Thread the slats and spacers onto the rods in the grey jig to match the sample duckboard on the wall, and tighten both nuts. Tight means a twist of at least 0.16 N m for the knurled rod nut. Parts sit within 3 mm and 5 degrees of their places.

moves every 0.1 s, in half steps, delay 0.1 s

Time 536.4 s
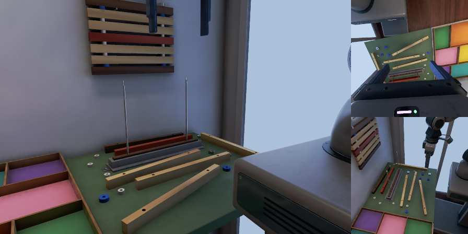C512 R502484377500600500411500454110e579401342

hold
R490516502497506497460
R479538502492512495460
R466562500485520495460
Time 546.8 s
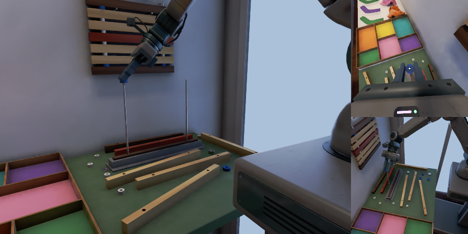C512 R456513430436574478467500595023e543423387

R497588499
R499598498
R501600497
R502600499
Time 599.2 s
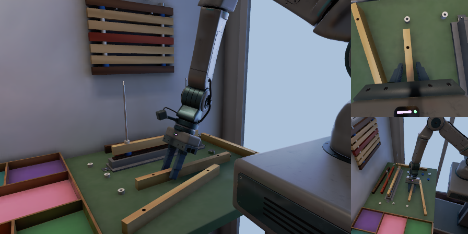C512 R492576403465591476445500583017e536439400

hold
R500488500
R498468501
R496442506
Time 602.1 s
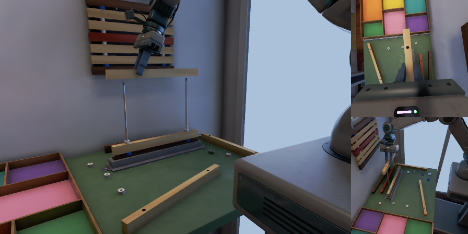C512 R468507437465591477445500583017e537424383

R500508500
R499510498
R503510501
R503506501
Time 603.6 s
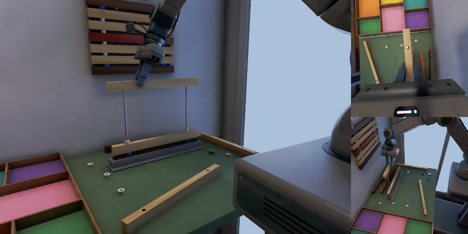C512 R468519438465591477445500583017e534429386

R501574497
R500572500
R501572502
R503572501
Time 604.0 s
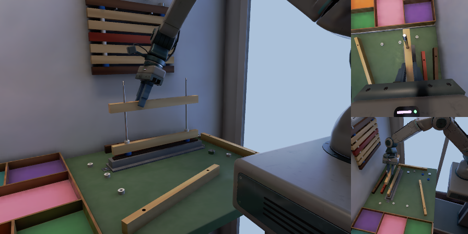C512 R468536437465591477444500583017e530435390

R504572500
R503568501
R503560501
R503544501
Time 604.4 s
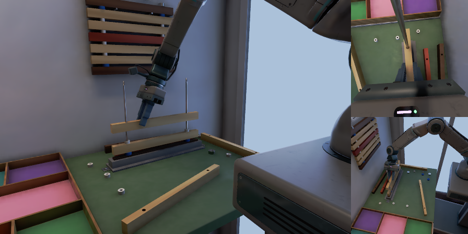C512 R468551437465591477444500583017e527442395

R502528499
hold
R500502500
hold
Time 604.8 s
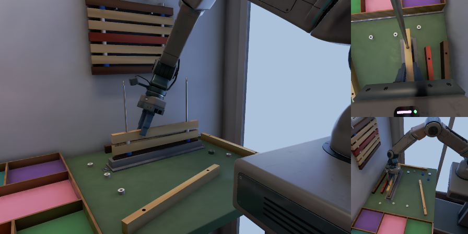C512 R468556437465591477445500583017e527444397

hold
R500504500500500500521
hold
hold
hold
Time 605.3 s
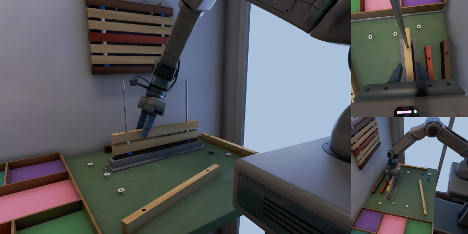C512 R468557438465591477445500583038e527444397

R502486499
R502468499
R506450489
R515436473
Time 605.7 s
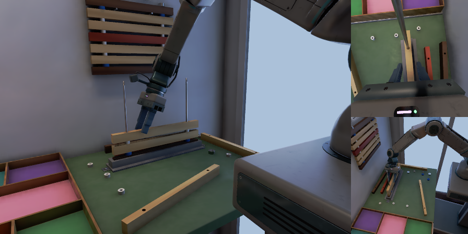C512 R469551436465591477445500583038e528440394

R520444452498496501500
R518470431497490503500
R504502417494482507500
R491526409489474511500e497500497
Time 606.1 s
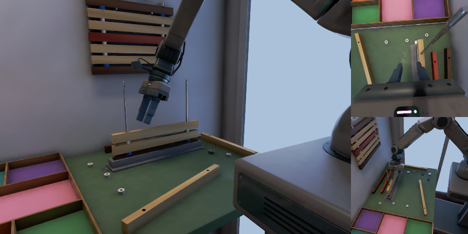C512 R472544422464589472439500579038e533431388

R480542409488470513500
R473552408487470511500
R473556408487470511500
R473558408485470512500
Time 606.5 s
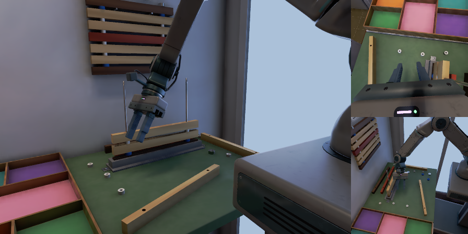C512 R466556399465582454421500561038e529436391

R478554414485472510500
R482546426488474507500
R486532441491480505500
R490520459493486505500
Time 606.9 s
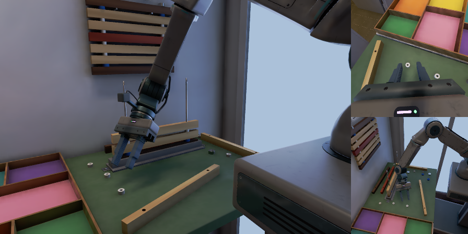C512 R462565384470576442411500546038e523446394

R495510476
R499506492498498501500
R501500497
hold
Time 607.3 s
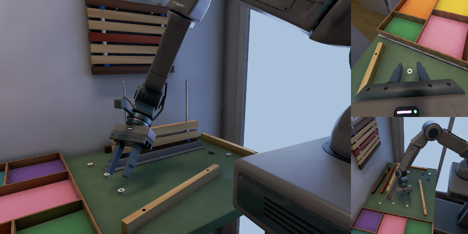C512 R462566382470574440410500544038e522448395

hold
hold
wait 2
R502516499
R502532499
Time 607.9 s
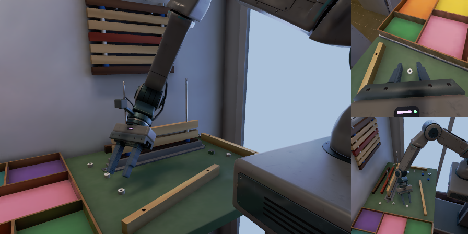C512 R462568382470575440410500544038e522449395

R503536501
R503534503
R503528501
R500522500
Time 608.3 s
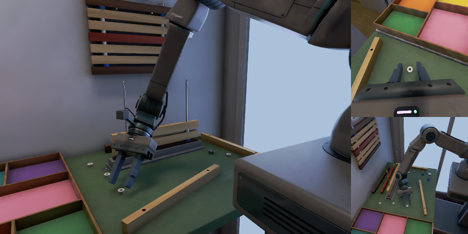C512 R462574383470574440410500544038e520454398

R500516500
R503512501
R503508501
R500504500
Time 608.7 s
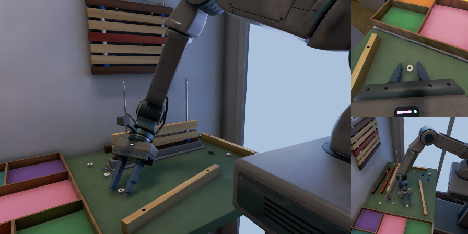C512 R462577383470574440410500544038e519456399

R499502498
hold
hold
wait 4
R500500500500500500473
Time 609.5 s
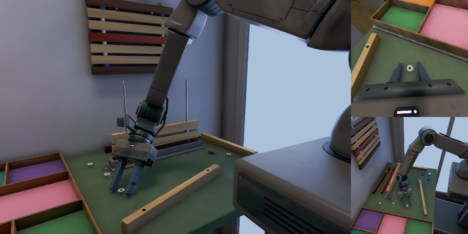C512 R462577382470574440410500544038e519456399

hold
hold
hold
R501490502
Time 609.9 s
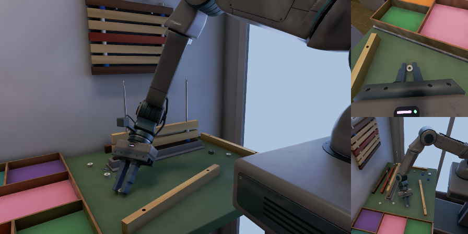C512 R462577382470574440410500544016e519457399

R501470502
R500444506500504500500
R497420514500510500500
R496408527500516500500
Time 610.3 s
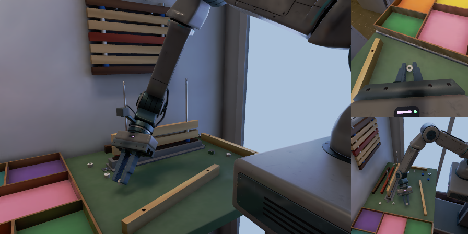C512 R462566384468575442412500548016e523448396

R492406542500522500500
R491410549498528501500
R491410549498528501500
R492410550500528500500
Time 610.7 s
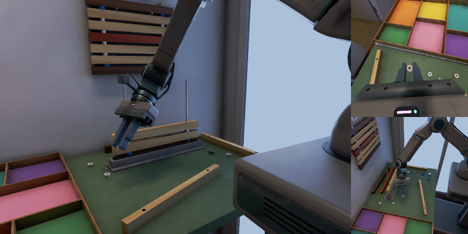C512 R460544395456574450425500566016e532434391

R493412554500530500500
R492414557500530500500
R493414559500530500500
R493416559500528500500
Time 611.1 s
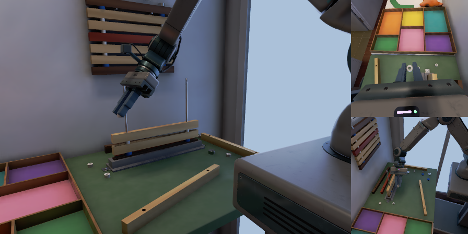C512 R458527406447575459439500579016e539425386

R493420565500528500500
R492426569500528500500
R494432569500528500500
R495444560500526500500
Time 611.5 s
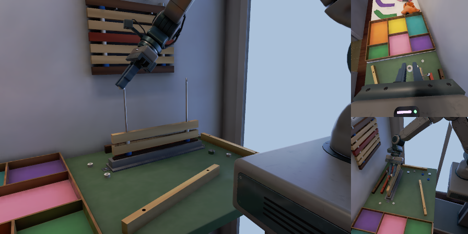C512 R457511421440575471457500590016e544420382

R496460551501520502500
R495484538501514502500
R498508522500508500500
R499516509
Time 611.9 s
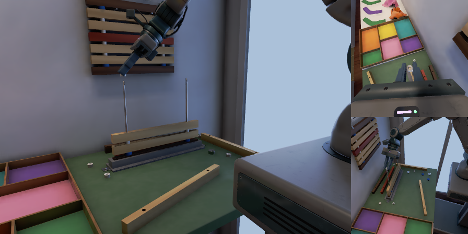C512 R456506429437574478468500595016e544420383

hold
hold
hold
R499502503
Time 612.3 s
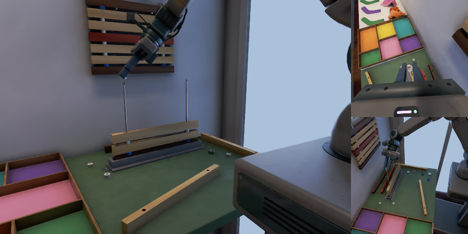C512 R456507430437574478468500595016e544421383

R500506504
R499506503
R500506500
R500508500
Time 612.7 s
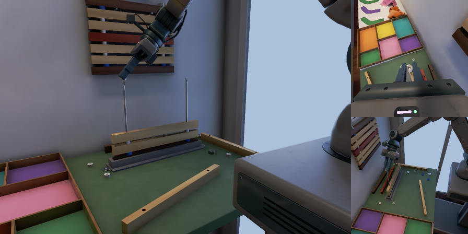C512 R456509430437574478468500595016e543421384

R501510502
R501508502
hold
hold
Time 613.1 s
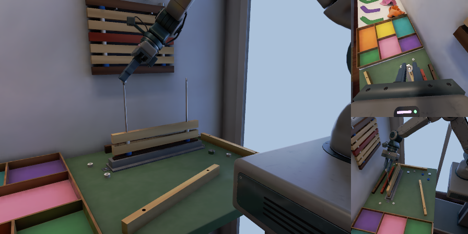C512 R456510430437574478468500595016e543422384

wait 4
R502516499
R502534499e487510505
R500556500
R498574501
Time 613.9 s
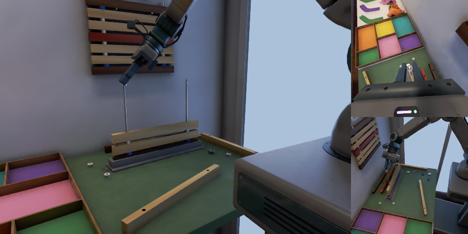C512 R456515430437574478468500595016e541424386

R499584503
R501586502
R502586499
R504582499
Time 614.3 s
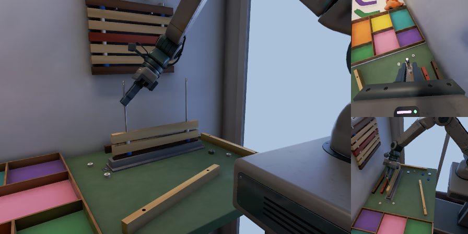C512 R456536430437574478467500595016e537432394

R504570499
R503556501
R503538501
R501524502
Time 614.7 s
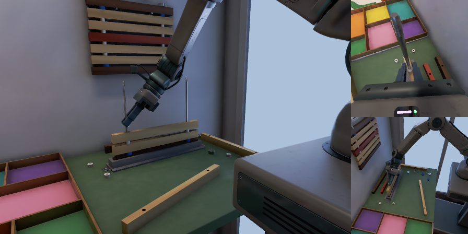C512 R456548430437574478468500595016e535439399

hold
hold
hold
R502500499500500500522
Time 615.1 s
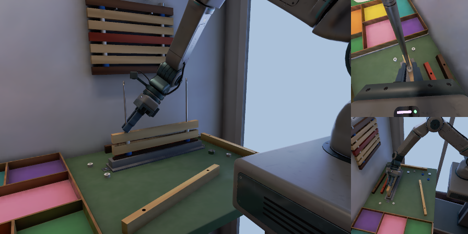C512 R456550430437574478468500595016e534440400

hold
hold
hold
R503496501
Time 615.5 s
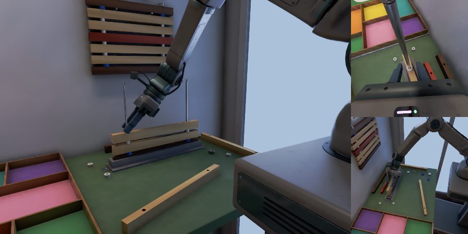C512 R457550430437574478468500595038e535440400

R515488505
R532480511
R555474515500498500500
R577474517500496500500
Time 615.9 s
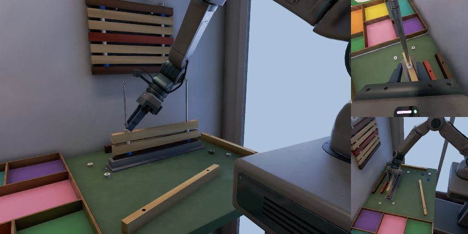C512 R461547432437574478468500595038e539436400

R592484516500494500500
R600498515500492500500
R600506515500490500500
R599508518500490500500
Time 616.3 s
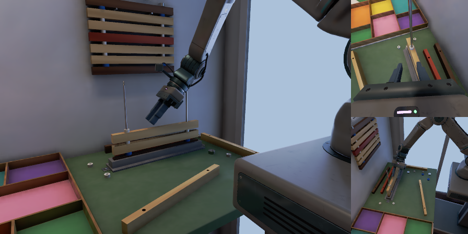C512 R482545435438574476463499593038e549432402

R600514515500490500500
R602520514499490498500
R600526515497490499500
R598532516498490501500
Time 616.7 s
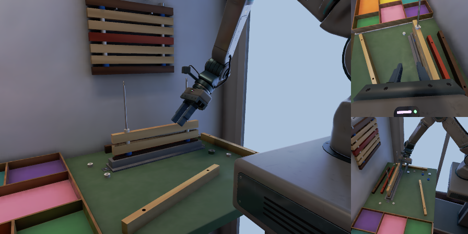C512 R504548438440575471456500590038e558433407

R594538515500490500500e529524532
R593542513499492498500e525528531
R590544510500492500500
R587544509500490500500
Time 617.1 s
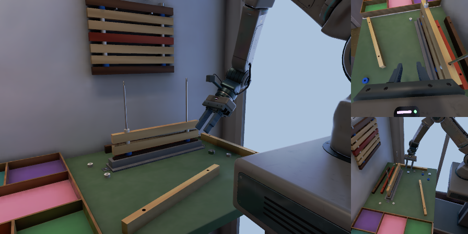C512 R524556441442574467450500587038e565439414

R579540510500490500500
R566532509
R547524505499496498500
R529516504
